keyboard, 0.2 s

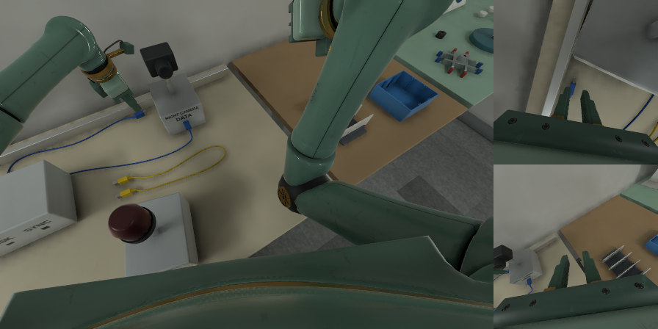R 108 208 380, -10 62 78, 99 0 13, 26. L -340 452 450, 8 99 14, 62 6 -78, 21. Base. Camera 513, 0 88 47, 100 0 0

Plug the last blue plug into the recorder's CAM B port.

L> d2 f15 w8 e1
